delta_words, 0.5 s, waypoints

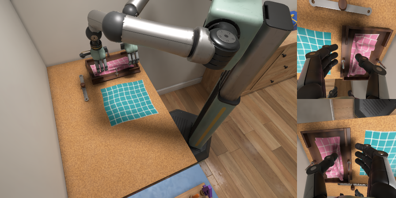R -57 769 866, 2 100 8, 41 6 -91, 45, tips 0 -32 145, 23 30 146, 0 30 146, -23 30 147. L -236 767 788, -2 100 7, -41 -7 91, 45, tips 0 32 145, 23 -30 147, 0 -30 147, -23 -30 147. Base. Camera 903, 6 81 59, 100 -7 0

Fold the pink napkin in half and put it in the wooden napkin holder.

R left 1 open 1t500500500i500500500m500500500r500500500 L left 1 close 1t500500500i500500500m500500500r500500500 B519501435
